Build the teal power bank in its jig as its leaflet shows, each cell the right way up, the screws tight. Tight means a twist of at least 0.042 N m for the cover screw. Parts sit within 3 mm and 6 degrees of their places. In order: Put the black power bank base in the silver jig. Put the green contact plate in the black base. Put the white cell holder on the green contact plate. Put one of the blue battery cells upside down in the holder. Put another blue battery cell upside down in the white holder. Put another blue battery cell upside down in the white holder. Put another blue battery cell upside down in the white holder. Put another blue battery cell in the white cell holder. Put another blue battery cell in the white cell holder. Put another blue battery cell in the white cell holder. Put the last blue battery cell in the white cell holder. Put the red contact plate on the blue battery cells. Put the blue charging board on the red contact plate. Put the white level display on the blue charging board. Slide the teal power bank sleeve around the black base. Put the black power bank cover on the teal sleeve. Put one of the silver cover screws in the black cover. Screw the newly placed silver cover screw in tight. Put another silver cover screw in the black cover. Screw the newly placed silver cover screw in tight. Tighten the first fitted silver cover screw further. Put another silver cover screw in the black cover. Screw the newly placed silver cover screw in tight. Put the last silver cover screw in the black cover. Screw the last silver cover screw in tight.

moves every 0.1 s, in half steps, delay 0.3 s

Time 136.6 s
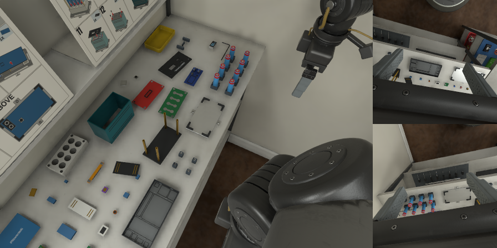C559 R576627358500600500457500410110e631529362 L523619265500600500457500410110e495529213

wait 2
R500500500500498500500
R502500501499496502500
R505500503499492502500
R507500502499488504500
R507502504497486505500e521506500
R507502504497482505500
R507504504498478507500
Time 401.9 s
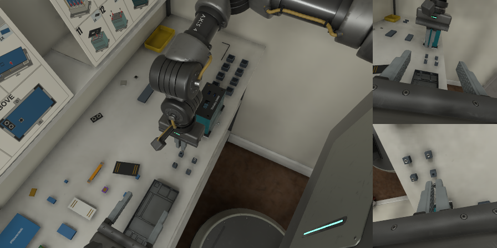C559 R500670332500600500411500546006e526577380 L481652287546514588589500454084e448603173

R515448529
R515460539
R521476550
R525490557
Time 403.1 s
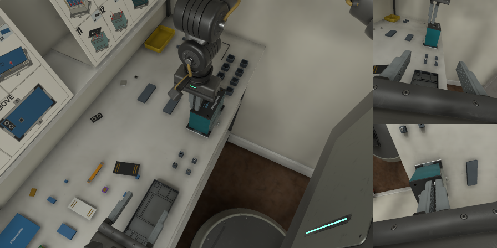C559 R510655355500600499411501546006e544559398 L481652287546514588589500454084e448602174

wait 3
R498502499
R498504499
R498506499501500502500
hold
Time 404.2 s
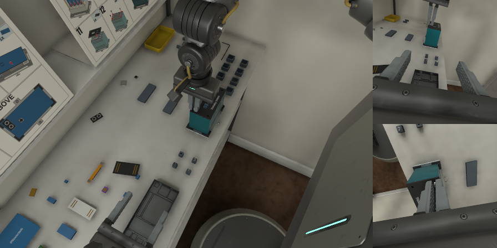C559 R509657355500600500411500546006e543561398 L481652287546514588589500454084e448602174

hold
hold
hold
R501502502
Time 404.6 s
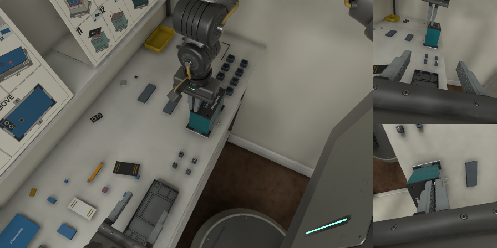C559 R509657355500600500411500546006e543561398 L481652287546514588589500454084e448602174

hold
R502504499
R502504499
hold
R500502500
R500502500
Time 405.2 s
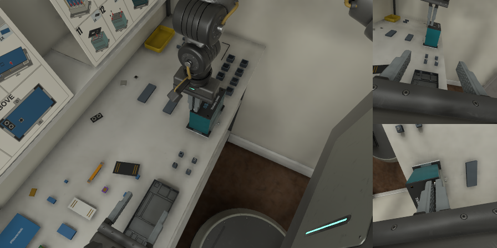C559 R509657356500600500411500546006e544561398 L481652287546514588589500454084e448602174

R500504500
hold
R502504499
R500500500
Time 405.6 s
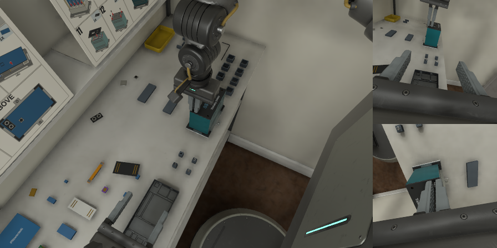C559 R509658356500600500411500546006e543562398 L481652287546514588589500454084e448602174

hold
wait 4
R502500499500500500505
hold
hold
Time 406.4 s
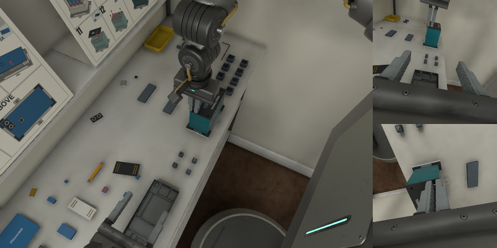C559 R509659356500600500411500546006e543562398 L481652287546514588589500454084e448602174

hold
hold
hold
hold
R500500500
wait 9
R500500500500506500500
R500500500500518500500
R500500500500528500500
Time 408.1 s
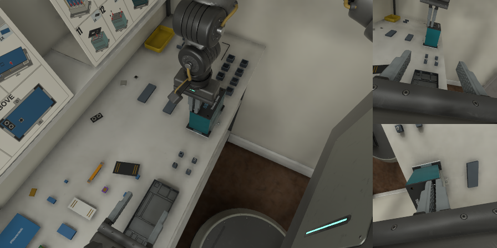C559 R509659356500600500411500546006e543562398 L481652287546514588589500454084e448602174

R500500500500532500500
R500500500500532500500
R500500500500532500500
R500500500500532500500
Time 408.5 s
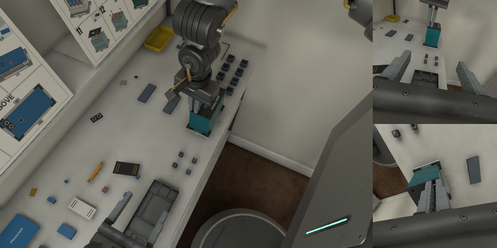C559 R509659356500600500418500558006e543563398 L481652287546514588589500454084e448602174

R500500500500532500500
R502500499500530500500
R502500499500532500500
R500500500500532500500
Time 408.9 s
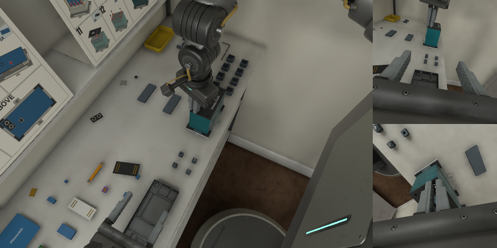C559 R509659356500600500434500575006e544564398 L481652287546514588589500454084e448602174

R500500500500532500500
R502500499500530500500
R502500499500532500500
R500500500500532500500
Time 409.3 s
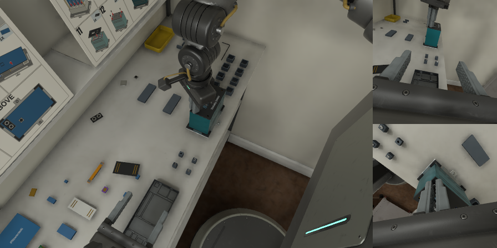C559 R509659356500600500453500588006e544565398 L481652287546514588589500454084e448602174

R500500500500532500500
R500500500500532500500
R500500500500532500500
R500500500500526500500
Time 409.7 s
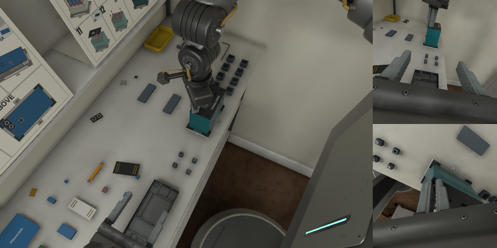C559 R509659356500600500475500597006e544566399 L481652287546514588589500454084e448602174

hold
hold
hold
R502500499500514500500
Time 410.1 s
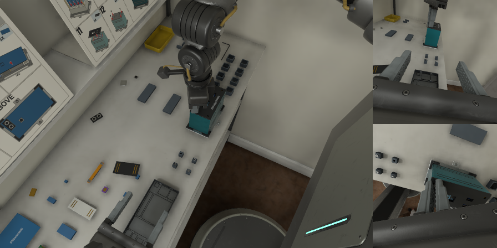C559 R509659356500600500495500600006e544566399 L481652287546514588589500454084e448602174

R502500499500542500500
R500500500500566500500
R500500500500576500500
R500500500500576500500
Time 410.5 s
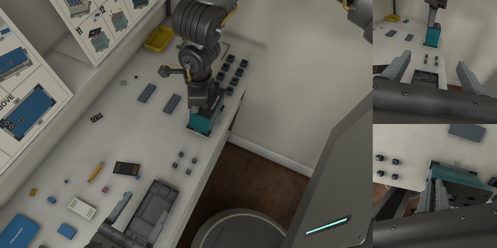C559 R509659356500600500502500600006e544567399 L481652287546514588589500454084e448602174

R500500500500576500500
R500500500500576500500
R499500498500576500500
R499500498500576500500
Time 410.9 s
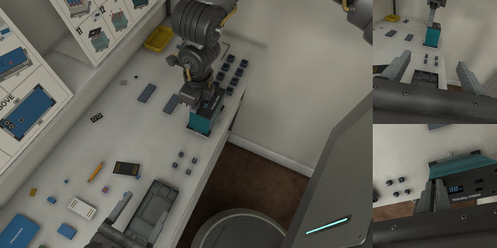C559 R509659356500600500553500585006e545569399 L481652287546514588589500454084e448602174

R499500498498576501500
R499500498498576501500
R502500499500576500500
R502500499500576500500
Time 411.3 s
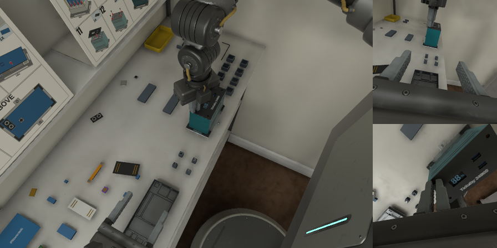C559 R509659356500600500590500544006e545571399 L481652287546514588589500454084e448602174

R500500500500576500500
R500500500500576500500
R499500498500576500500
R502500499500576500500
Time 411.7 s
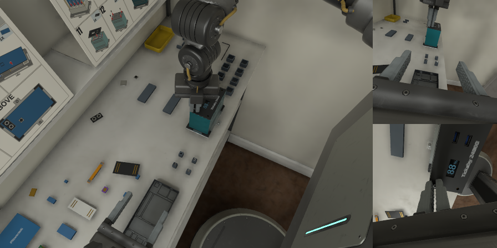C559 R510659356500600500600500490006e546573400 L481652287546514588589500454084e448602174

R502500499500576500500
R500500500500576500500
R500500500500576500500
R499500498500576500500
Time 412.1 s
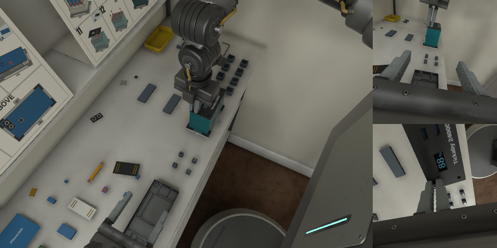C559 R510659356500600500580500440006e546575400 L481652287546514588589500454084e448602174

R499500498500576500500
R500500500500576500500
R500500500498576501500
R500500500498564501500
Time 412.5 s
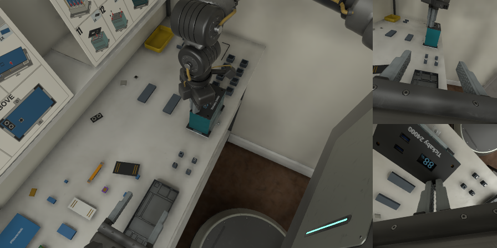C559 R510659356500600500536500407006e547577400 L481652287546514588589500454084e448602174

R500500500500534500500
hold
hold
R500500500500500500514
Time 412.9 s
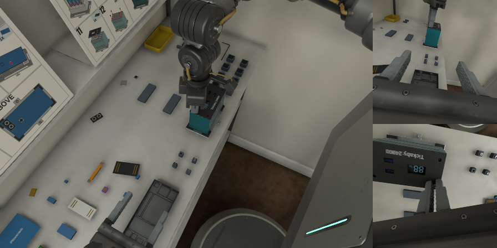C559 R510659356500600500488500401006e547578400 L481652287546514588589500454084e448602174

R500500500500500500507
hold
R500500500500500500495
hold
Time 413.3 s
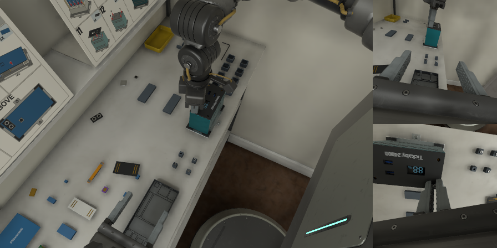C559 R510659356500600500487500401015e547578400 L481652287546514588589500454084e448602174

hold
hold
hold
hold
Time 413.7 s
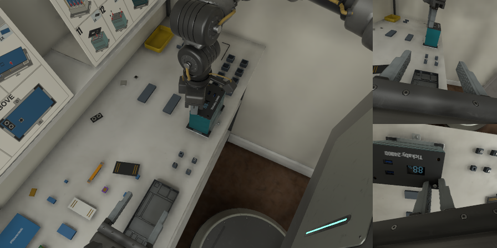C559 R510659356500600500487500401015e547578400 L481652287546514588589500454084e448602174

hold
R500500500500500500503
hold
hold
R502500499500500500495
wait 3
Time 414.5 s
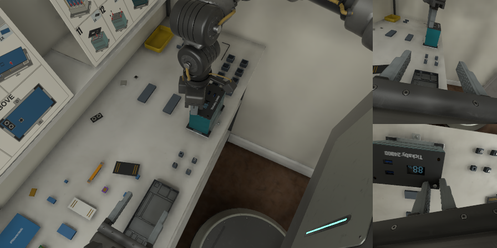C559 R509659356500600500487500401018e547578400 L481652287546514588589500454084e448602174

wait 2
R500500500500488500500
R500500500500464500500
R500498500500444500500
R500498500500436500500
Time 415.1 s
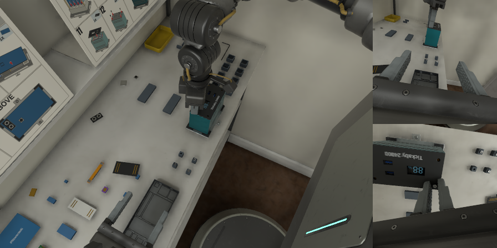C559 R510659356500600500488500401013e547578400 L481652287546514588589500454084e448602174

R500500500500436500500
R500500500500436500500
R498500501500436500500
R498500501500436500500
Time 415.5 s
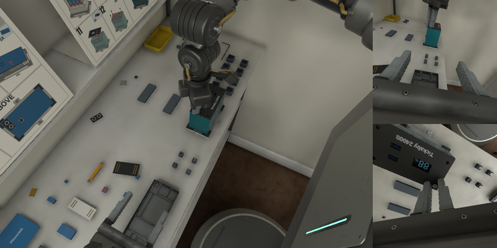C559 R510659356500600500527500404013e547578400 L481652287546514588589500454084e448602174

R500500500500436500500
R500498500500436500500
R500498500500436500500
R500500500501436502500
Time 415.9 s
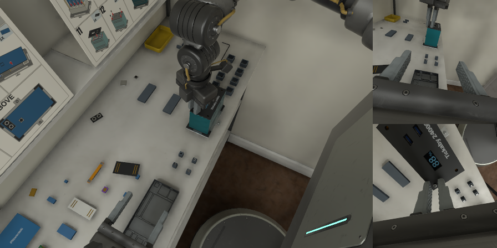C559 R509659356501600500567500426013e547577400 L481652287546514588589500454084e448602174

R502500499500436500500
R502500501500436500500
R501500502500436500500
R500500500500436500500
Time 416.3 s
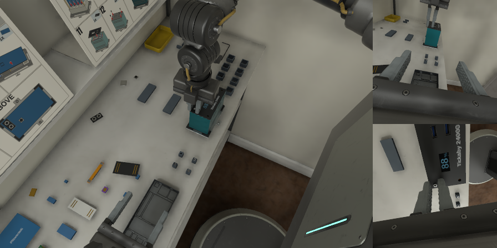C559 R509659356500600500593500465013e546576400 L481652287546514588589500454084e448602174

R500500500500436500500
R500500500500438500500
R500500500500436500500
R500500500500436500500
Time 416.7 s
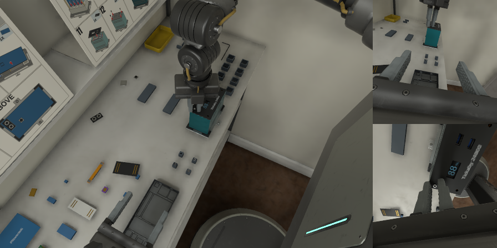C559 R510659356500600500599500510013e546576400 L481652287546514588589500454084e448602174

R500500500500436500500
R500500500500436500500
R502500499500436500500
R502500499500436500500
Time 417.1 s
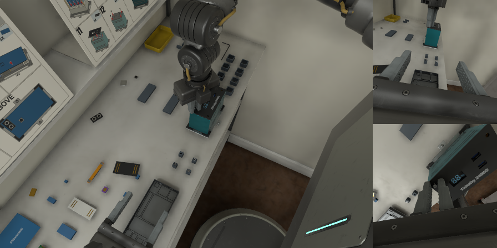C559 R509659356500600500584500554013e546575400 L481652287546514588589500454084e448602174

R500498500500436500500
R500498500500438500500
R500500500498438501500
R499500498498448501500
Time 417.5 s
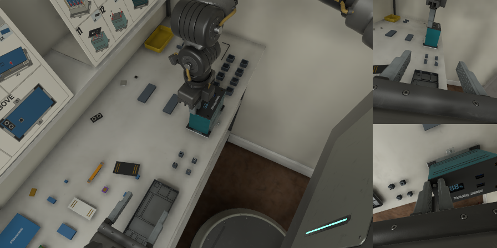C559 R510659356500600500551499586013e546574400 L481652287546514588589500454084e448602174

R500500500500472500500
R500500500
hold
R500500500500500500500
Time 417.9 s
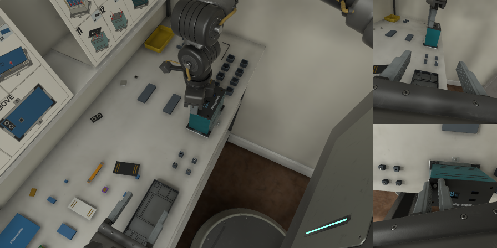C559 R509659356500600500514500599013e546574400 L481652287546514588589500454084e448602174

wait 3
R502500499500500500496
hold
R500500500500500500497
R500500500500500500497
hold
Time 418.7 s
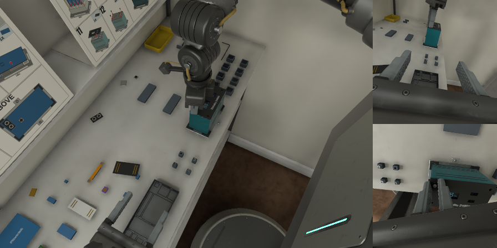C559 R509659356500600500512500599012e546574400 L481652287546514588589500454084e448602174

hold
hold
hold
hold
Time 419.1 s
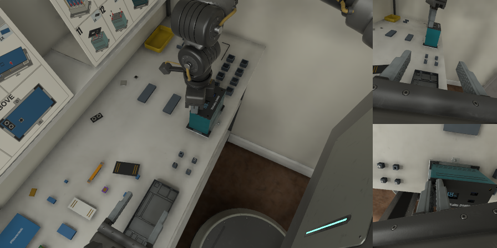C559 R510659356500600500512500599007e546574400 L481652287546514588589500454084e448602174

R500500500500500500505
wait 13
R500500500500514500500
R500500500500540500500
R500500500500562500500
R500500500501570502500
R500500500501570502500
R500500500500570500500
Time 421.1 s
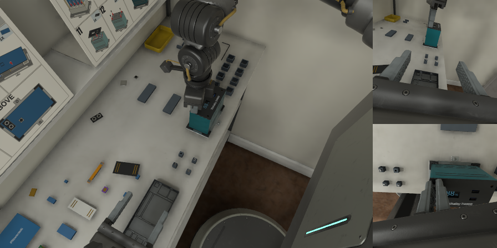C559 R510659356500600500525500597006e546574400 L481652287546514588589500454084e448602174

R500500500500570500500
R500500500500570500500
R500500500500570500500
R500500500500572500500
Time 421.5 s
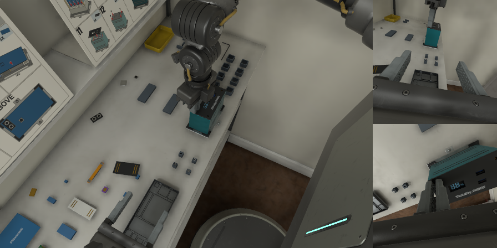C559 R510659356500600500568500573006e547576400 L481652287546514588589500454084e448602174

R500500500500570500500
R500500500500570500500
R500500500500570500500
R500500500500570500500
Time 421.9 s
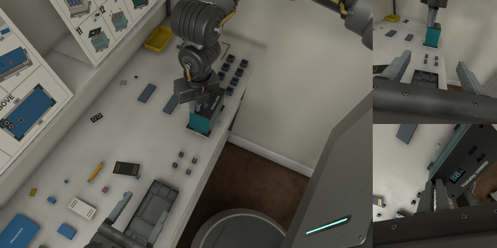C559 R510659356500600501595500530006e547577400 L481652287546514588589500454084e448602174

R500500500500570500500
R500500500500558500500
R500500500500532500500
hold
